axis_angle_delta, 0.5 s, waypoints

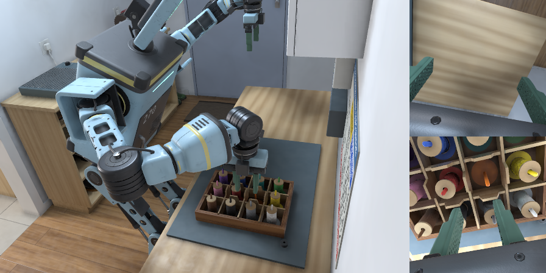R 518 -272 107, 1 -1 -100, 100 2 1, 40. L 401 344 308, 0 0 -100, 0 100 0, 110. Base. Camera 700 -957 751, -33 77 -55, 94 33 -9

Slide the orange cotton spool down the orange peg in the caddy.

right position: -9.5 16.3 0.1; rotation: 0.52 0.83 0.20 0.1
left position: 0.0 0.0 0.1; rotation: -0.48 -0.86 0.18 0.1
base: 0.0 0.0 0.0
